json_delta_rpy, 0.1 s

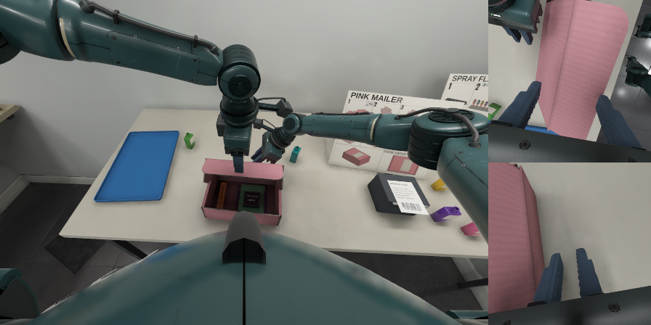R 553 -38 74, 7 54 -84, 100 -9 3, 18. L 416 7 254, 10 -1 -99, -99 11 -10, 70. Base. Head 0 50. Camera 106 0 594, 64 0 -77, 0 -100 0

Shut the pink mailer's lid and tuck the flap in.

{"left": {"position": {"x": 3.1, "y": -0.8, "z": -4.3}, "rotation": {"roll": 0.0, "pitch": 0.2, "yaw": 0.0}}}
